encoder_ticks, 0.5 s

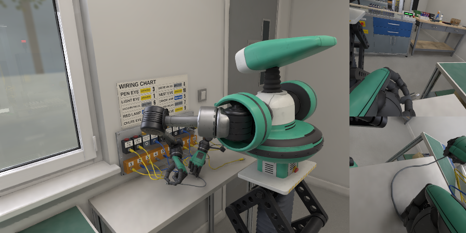R joints 73 30 -104 92 -78 36 106, 400 33 15, 24 11 -97, -43 90 0, 0, tips 21 44 80, 17 46 124, 6 44 74, -10 40 66, -22 38 60. L joints 96 35 -129 98 -73 107 80, 308 297 117, -6 73 -68, 100 8 0, 2, tips 17 -34 106, 18 -57 108, 7 -45 63, -10 -43 56, -22 -42 51. Torso joints 321. Base. Camera -371 810 666, 74 -61 -27, -65 -76 -5
2874,2390,865,3089,1160,2453,3254,0,21,44,80,17,46,124,6,44,74,-10,40,66,-22,38,60,3140,2450,583,3159,1219,3264,2954,2,17,-34,106,18,-57,108,7,-45,63,-10,-43,56,-22,-42,51,321,0,0,2048

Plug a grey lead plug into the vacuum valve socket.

2876,2416,857,3120,1149,2446,3261,0,22,44,81,16,51,125,6,44,74,-10,40,66,-22,38,60,3140,2450,583,3159,1219,3264,2955,0,17,-37,105,19,-53,106,7,-45,63,-10,-43,56,-22,-42,52,322,0,0,2048
